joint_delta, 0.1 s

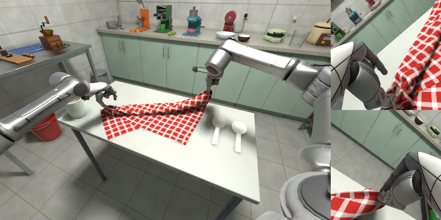R joints 60 79 -51 90 -127 79 -109, 674 -499 129, 6 -6 -100, 71 -70 8, 0, tips 17 41 134, 18 56 136, 7 48 68, -11 47 60. L joints 68 34 -54 79 74 -49 -3, 800 17 97, 13 -18 -97, -57 79 -22, 28, tips 14 -20 134, 16 -82 135, 7 -47 80, -11 -44 71. Torso joints 585. Head -21 39. Camera 136 -33 535, 72 -28 -63, -36 -93 0

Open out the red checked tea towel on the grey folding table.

R500500500500500500500501t506543475i510457471m500500500r499499501 L533500485524483439570501t500500500i500500500m500500500r500500499
